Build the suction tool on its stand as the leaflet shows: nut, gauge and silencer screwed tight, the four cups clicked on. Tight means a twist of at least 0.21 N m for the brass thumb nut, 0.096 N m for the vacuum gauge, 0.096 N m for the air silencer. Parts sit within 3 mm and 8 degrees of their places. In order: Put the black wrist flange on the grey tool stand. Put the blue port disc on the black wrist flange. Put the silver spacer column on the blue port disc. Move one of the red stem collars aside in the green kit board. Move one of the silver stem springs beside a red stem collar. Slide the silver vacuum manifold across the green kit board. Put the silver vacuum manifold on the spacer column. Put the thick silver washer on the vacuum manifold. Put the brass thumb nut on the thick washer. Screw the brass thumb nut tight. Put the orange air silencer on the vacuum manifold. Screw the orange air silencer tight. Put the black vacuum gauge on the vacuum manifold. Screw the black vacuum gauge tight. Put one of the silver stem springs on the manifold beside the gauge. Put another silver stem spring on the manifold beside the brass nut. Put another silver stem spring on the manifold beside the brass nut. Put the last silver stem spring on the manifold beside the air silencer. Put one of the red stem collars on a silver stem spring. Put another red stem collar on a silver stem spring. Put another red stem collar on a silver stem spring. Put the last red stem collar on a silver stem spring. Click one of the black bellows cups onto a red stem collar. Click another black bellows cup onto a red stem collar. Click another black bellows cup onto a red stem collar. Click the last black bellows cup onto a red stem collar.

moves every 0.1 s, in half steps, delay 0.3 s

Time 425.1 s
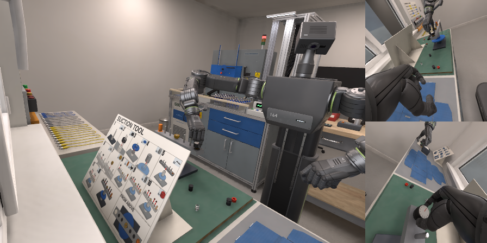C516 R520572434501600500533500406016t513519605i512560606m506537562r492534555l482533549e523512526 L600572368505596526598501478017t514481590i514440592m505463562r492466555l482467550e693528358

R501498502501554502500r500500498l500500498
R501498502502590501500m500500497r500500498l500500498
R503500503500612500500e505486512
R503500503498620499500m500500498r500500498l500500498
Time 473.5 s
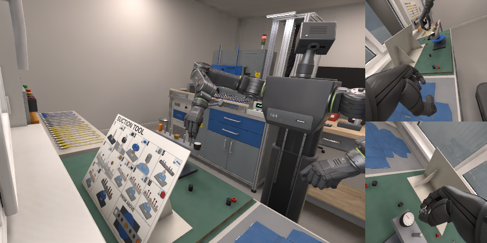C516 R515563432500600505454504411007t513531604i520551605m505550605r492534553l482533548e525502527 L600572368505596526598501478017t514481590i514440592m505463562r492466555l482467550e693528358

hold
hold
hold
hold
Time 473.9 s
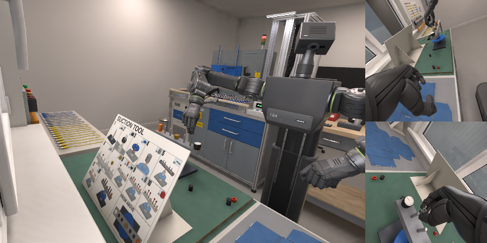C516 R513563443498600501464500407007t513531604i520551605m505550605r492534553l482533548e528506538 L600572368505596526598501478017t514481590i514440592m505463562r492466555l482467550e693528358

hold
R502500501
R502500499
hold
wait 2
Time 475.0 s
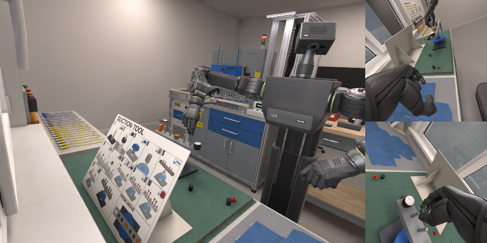C516 R513563443498600501465501407007t513531604i520551605m505550605r492534553l482533548e528506538 L600572368505596526597501478017t514481590i514440592m505463562r492466555l482467550e693528358

R500504500
R501504502
R499504502
R501506502
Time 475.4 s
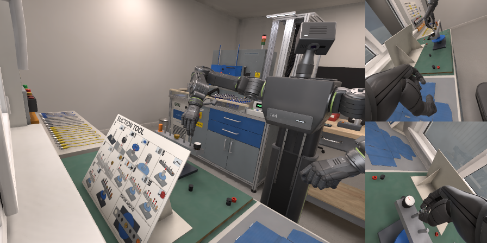C516 R513564442499600501465501407007t513531604i520551605m505550605r492534553l482533548e527506537 L600572368505596526598501478017t514481590i514440592m505463562r492466555l482467550e693528358

R501506502
hold
hold
hold
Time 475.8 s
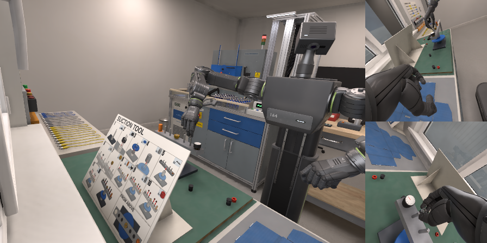C516 R513565442499600501465501406007t513531604i520551605m505550605r492534553l482533548e527506537 L600572368505596526598501478017t514481590i514440592m505463562r492466555l482467550e693528358

hold
R502506501
R500514500
R499520502
R499520502
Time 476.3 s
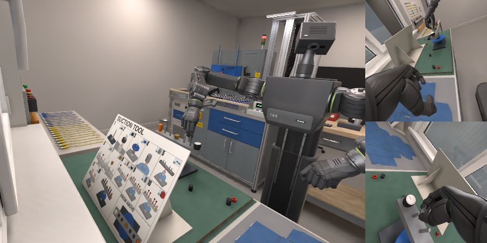C516 R513566442499600501465501407007t513531604i520551605m505550605r492534553l482533548e527507537 L600572368505596526598501478017t514481590i514440592m505463562r492466555l482467550e693528358

R501520502m500499500l500500499
R501520502
R501520502
R502520501t500499501i500500501m500499501r500500503l501500503
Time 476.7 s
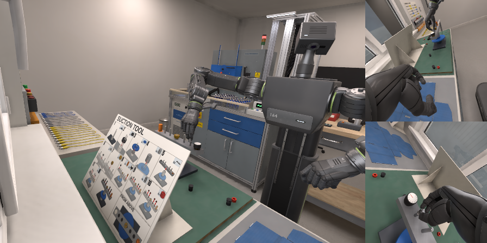C516 R513569442499600501465501407006t513531604i520551605m505549605r492534553l482533548e527507537 L600572368505596526598501478017t514481590i514440592m505463562r492466555l482467550e693528358

R502518501i500497501l501500503
R502516501t501500500i500501500m500500501
Rt501504499i500499499m500498499r500500499l500500499
Rt500504499i500499499
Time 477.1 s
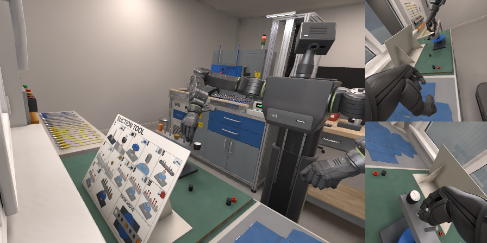C516 R513572442499600501464501407005t512532604i520550605m505548605r492534554l482533549e527509536 L600572368505596526598501478017t514481590i514440592m505463562r492466555l482467550e693528358

Rt500504499r500500498l500500498
R502500501
Rr500501499
hold
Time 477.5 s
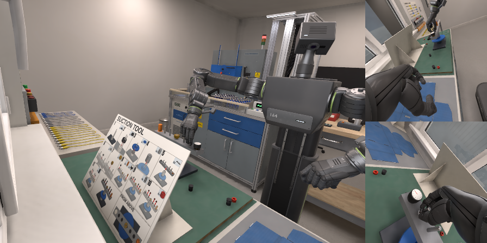C516 R513574442499600501464501407004t513532605i520551605m505547605r492534554l482533549e526509536 L600572368505596526597501478017t514481590i514440592m505463562r492466555l482467550e693528358

hold
hold
Rt501500499i499500500m500502500
Rt501495500i499502500m500506501r500499501l501500501
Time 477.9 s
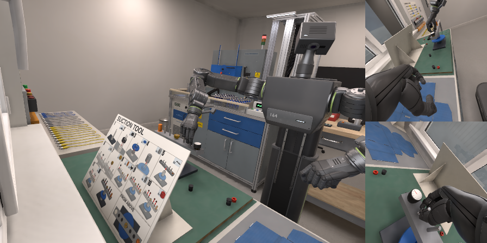C516 R513574442499600501464501407004t512532604i521550605m505546605r492534553l482533548e526509536 L600572368505596526598501478017t514481590i514440592m505463562r492466555l482467550e693528358

Rt500492500i499504500m500508501r500499502l501500502
Ri500504500l500500502
Rm500504500
Rt500498500
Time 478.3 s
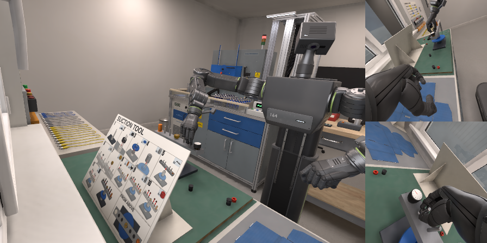C516 R513574442499600501465501407009t513529604i520551605m505550605r492534554l482533548e526509536 L600572368505596526598501478017t514481590i514440592m505463562r492466555l482467550e693528358

hold
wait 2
R502478501
R502456499
R500442492500492500500e502476499
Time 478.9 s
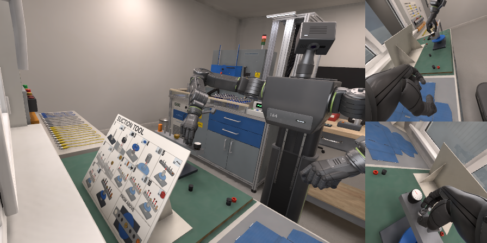C516 R513574442499600501465501407019t512524604i520555605m505555605r492534555l482533550e526509536 L600572368505596526598501478017t514481590i514440592m505463562r492466555l482467550e693528358

R499444481500482500500e498472483
R493456467500470500500
R484474452500460500500
R471500434500454500500
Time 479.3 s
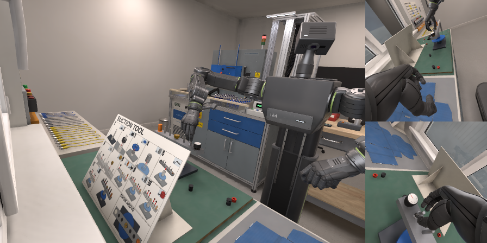C516 R513569442499600501465501406019t512523604i520555605m505555605r492534555l482533550e527508536 L600572368505596526597501478017t514481590i514440592m505463562r492466555l482467550e693528358

R460524420499452502500
R450542418498452501500
R447548427498456501500
R461536452498468501500
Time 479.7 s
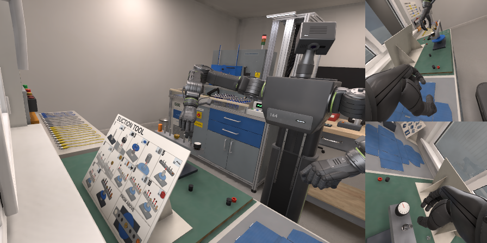C516 R510564433499600501488501401019t512523604i520555605m505555605r492534555l482533550e525504529 L600572368505596526598501478017t514481590i514440592m505463562r492466555l482467550e693528358

R480520476
hold
hold
hold
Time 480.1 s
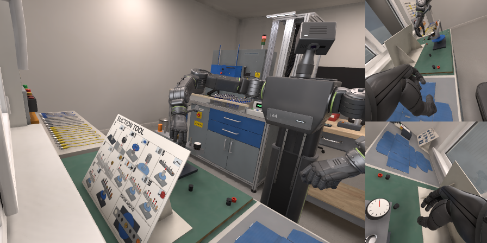C516 R502571421499600501511501401019t512523604i520555605m505555605r492534555l482533550e521511514 L600572368505596526597501478017t514481590i514440592m505463562r492466555l482467550e693528358

hold
B501497500
B503489500
B506476500
